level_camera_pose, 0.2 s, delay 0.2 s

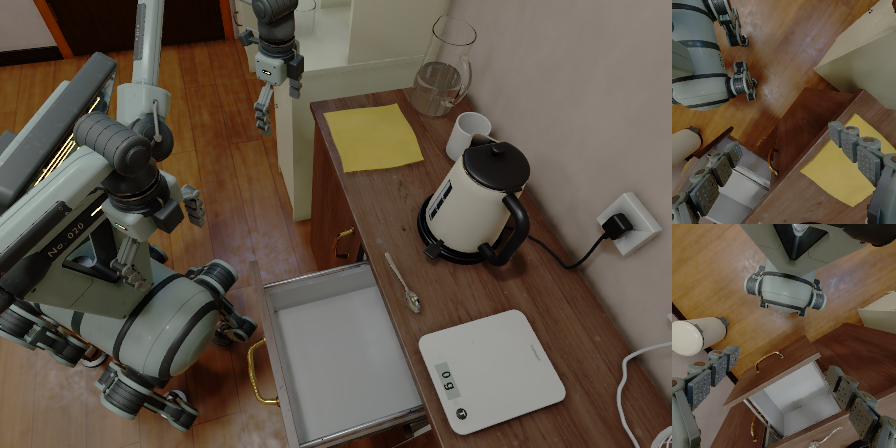R -213 599 317, 0 100 0, 47 0 88, 116. L -71 645 683, 0 100 0, 42 0 91, 116. Camera 1563, 6 84 54, 100 -7 0
R447650329500600500547500588116 L482661421500600500542500591116

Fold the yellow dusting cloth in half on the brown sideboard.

L497665433500600498518502598070
